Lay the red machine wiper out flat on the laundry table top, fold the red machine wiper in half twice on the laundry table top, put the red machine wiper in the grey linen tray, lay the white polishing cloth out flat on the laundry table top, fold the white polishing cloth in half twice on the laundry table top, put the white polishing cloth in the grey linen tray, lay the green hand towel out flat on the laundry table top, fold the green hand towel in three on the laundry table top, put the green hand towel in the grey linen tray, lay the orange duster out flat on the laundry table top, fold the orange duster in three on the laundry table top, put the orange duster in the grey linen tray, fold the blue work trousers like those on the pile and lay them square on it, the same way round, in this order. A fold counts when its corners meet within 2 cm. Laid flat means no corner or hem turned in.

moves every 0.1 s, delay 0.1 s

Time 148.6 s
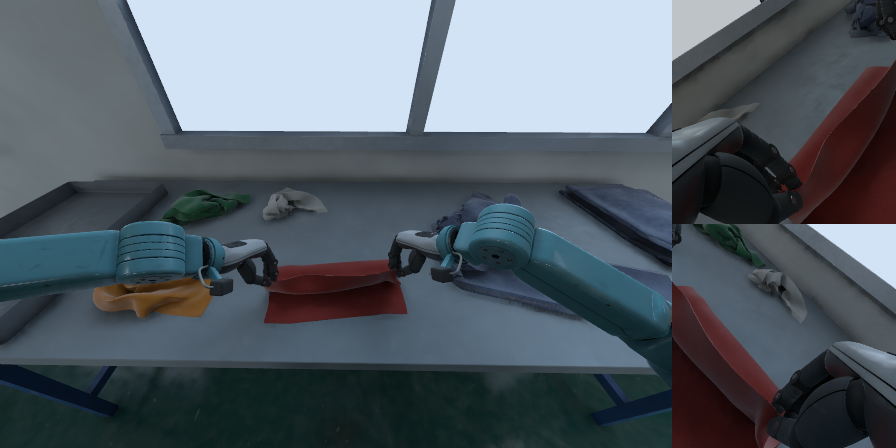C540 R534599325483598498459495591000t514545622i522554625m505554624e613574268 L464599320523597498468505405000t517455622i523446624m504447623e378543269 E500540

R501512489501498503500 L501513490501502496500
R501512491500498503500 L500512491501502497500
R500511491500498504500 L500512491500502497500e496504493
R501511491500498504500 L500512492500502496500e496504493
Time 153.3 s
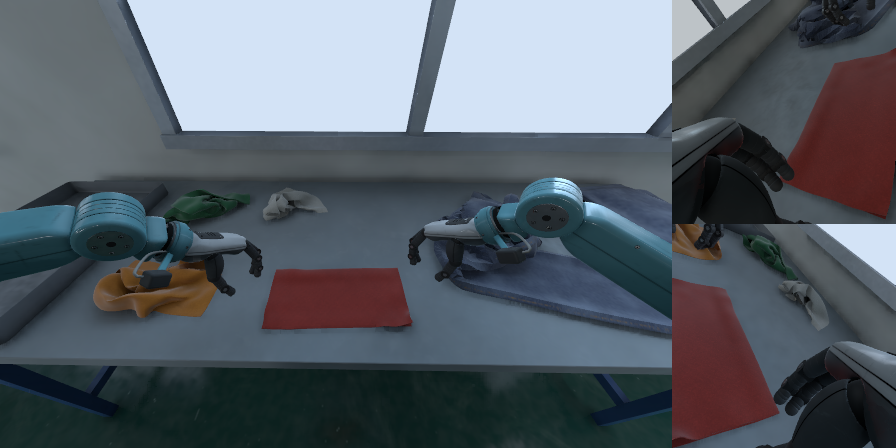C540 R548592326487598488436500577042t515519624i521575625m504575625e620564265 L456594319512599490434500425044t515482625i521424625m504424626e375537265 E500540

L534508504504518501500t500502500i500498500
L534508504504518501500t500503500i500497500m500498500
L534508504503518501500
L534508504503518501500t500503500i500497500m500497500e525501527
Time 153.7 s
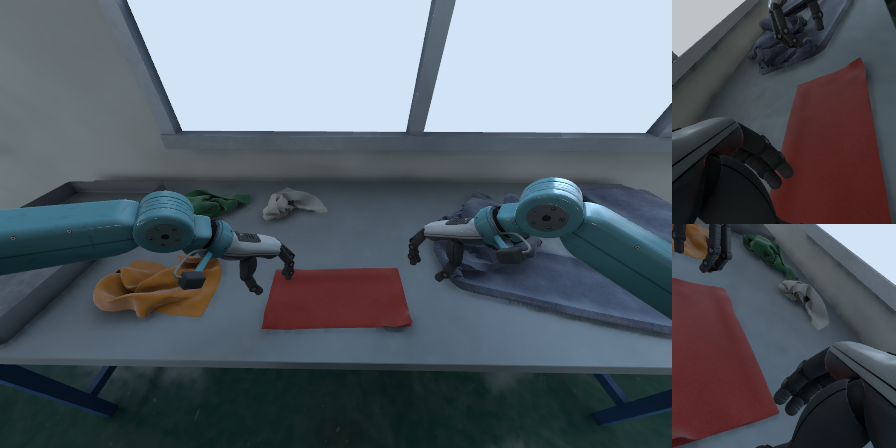C540 R548592326487598488436500577042t515519624i521575625m504575625e620564265 L470598321507599492417502445049t515485625i521421625m504421626e384538277 E500540

L534508503503517501500m500498500
L534508503504517501500t500503500i500497500m500497500
L534509504504518501500
L534510504503518501500t500503500i500497500m500497500
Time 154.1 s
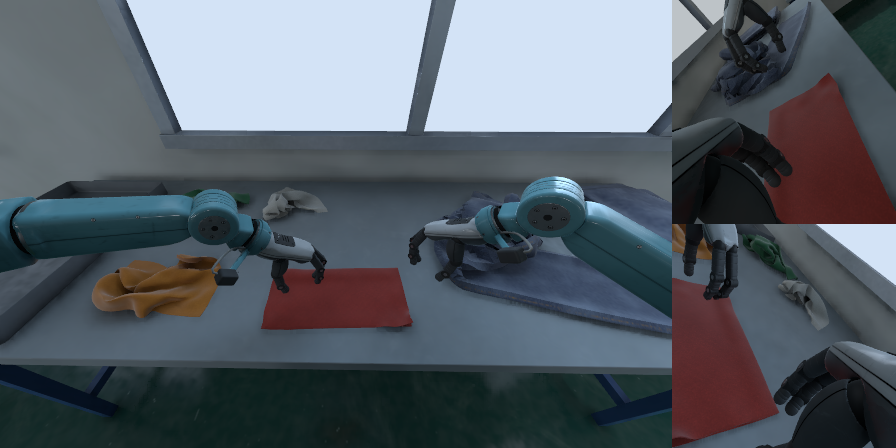C540 R548592326487598488436500577042t515519624i521575625m504575625e620564265 L485601322504600496405502468055t515488625i521418625m504418626e396540287 E500540

L534510503503518501500
L533508503503518500500t500503500i500497500m500497500e533508517
L530506503503516500500e531507514
L519503503503510500500
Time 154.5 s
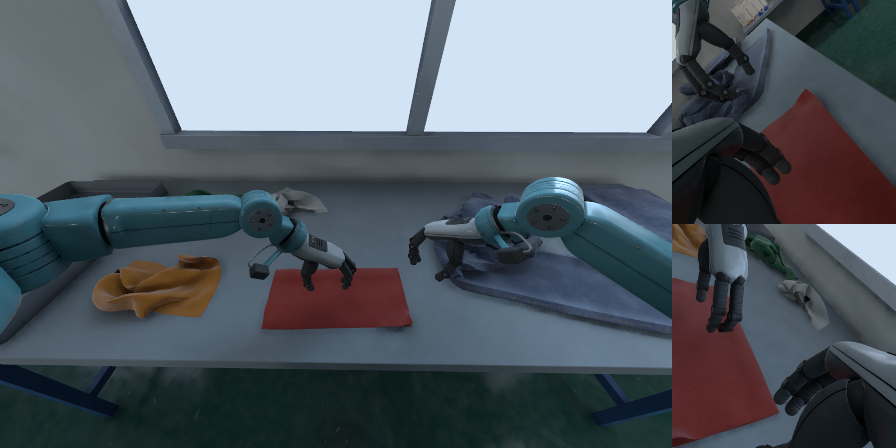C540 R548592326487598488436500577042t515519624i521575625m504575625e620564265 L497604324502600498400502491061t515491625i521415625m504415626e407543293 E500540

L507502501
hold
L500499500500500500500
R500500500
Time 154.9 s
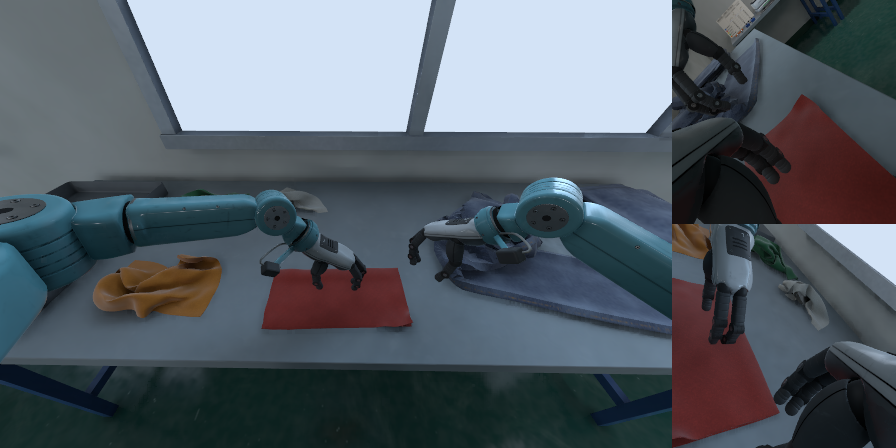C540 R548592326487598488436500577042t515519624i521575625m504575625e620564265 L500605324502600500400502497062t515491625i521414625m504415625e412545295 E500540

L500500500
L499503500
L499508499
L500511499
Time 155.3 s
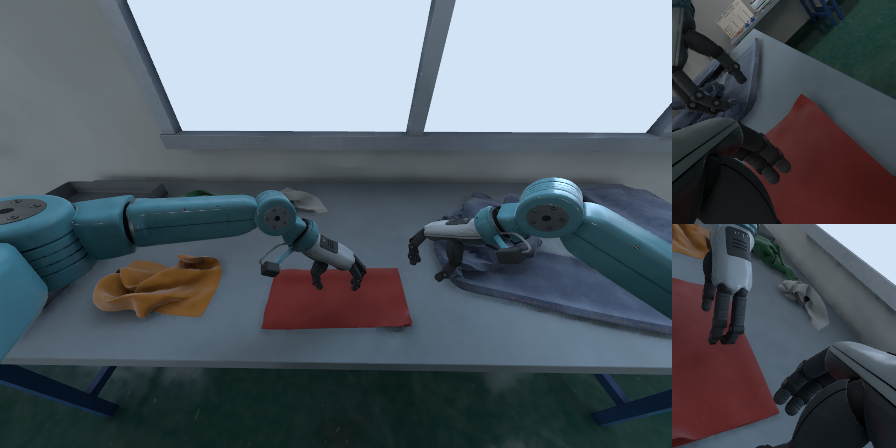C540 R548592326487598488436500577042t515519624i521575625m504575625e620564265 L500606324502600500400502497062t515492625i521414625m504415625e412545295 E500540

L500512499
L500512499
L499511499
L499508499
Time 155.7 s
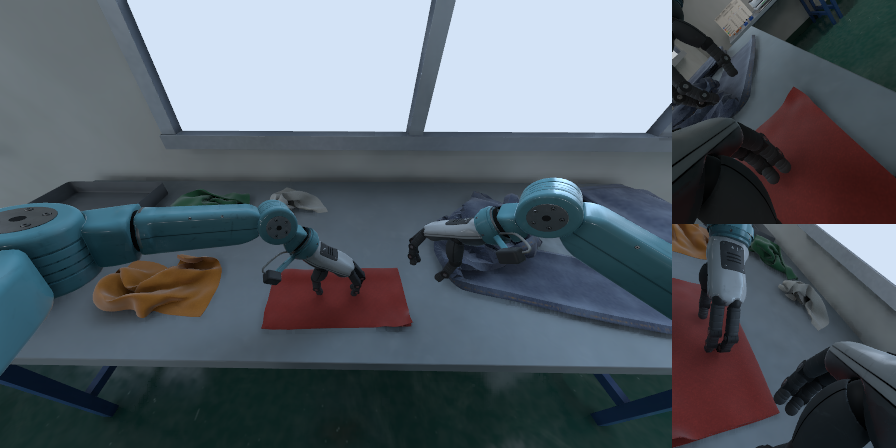C540 R548592326487598488436500577042t515519624i521575625m504575625e620564265 L500611324502600500400502497062t515492625i521414625m504415625e412548295 E500540

L499504499
L500503499
hold
Lt501500500
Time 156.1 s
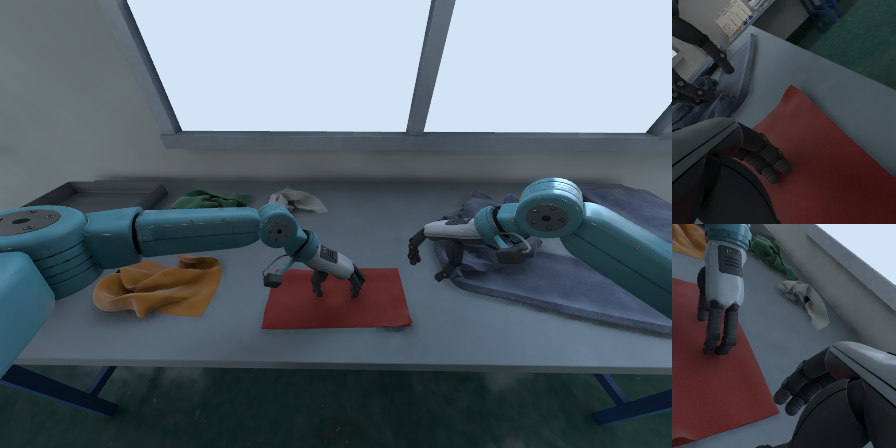C540 R548592326487598488436500577042t515519624i521575625m504575625e620564265 L500612323502600500400502497062t514492625i521414625m504415625e412548295 E500540

hold
Lt501498500i500503500m500503500
Lt501495500m500502500
Lt501486499i500509500m500505499
Lt502475497i499515499m501508499
Lt502470494i499519497m501511498
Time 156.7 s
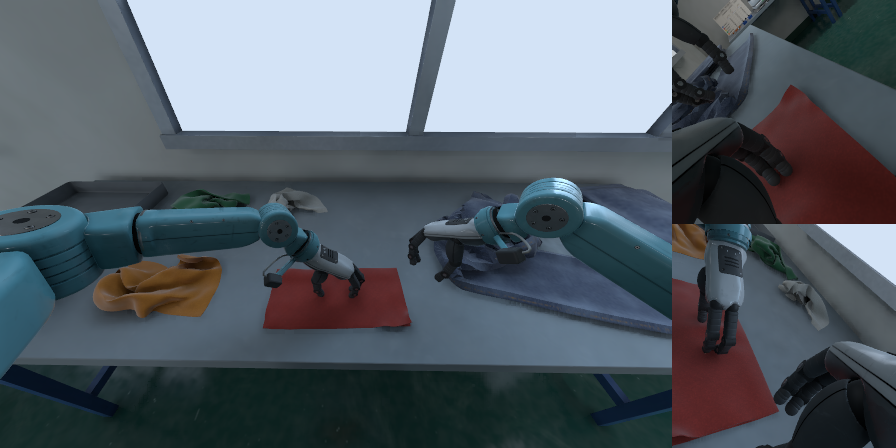C540 R548592326487598488436500577042t515519624i521575625m504575625e620564265 L500612323502600500400502497043t515480624i521424625m504420625e412548295 E500540

L500502500500500499500t502475494i499518496m500512498
Li500513497m500511498
Lt500495500i500506500m500508500
Lt500501502i500502501m500505501
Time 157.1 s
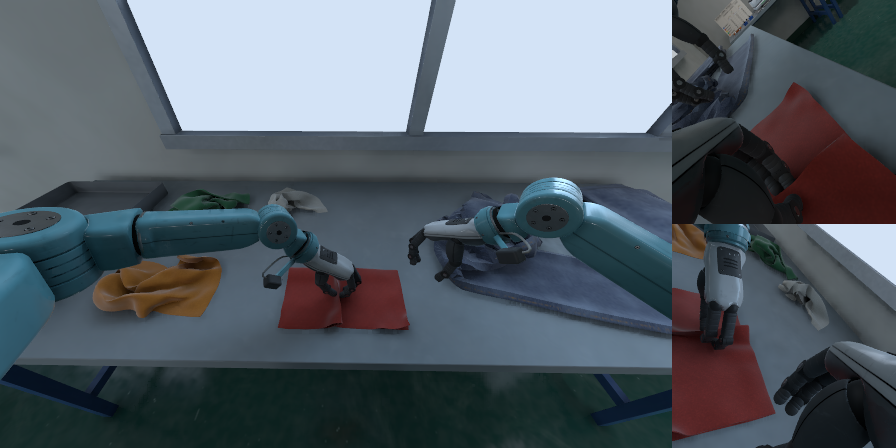C540 R548592326487598488436500577042t515519624i521575625m504575625e620564265 L500612323502600500400502497007t517458619i520441622m504433623e412549295 E500540

L500500500500500499500t500502502m500503501
Lt500501501m500504500
L500501500t500501501m500503500
Lt500499500i500502500m500503500
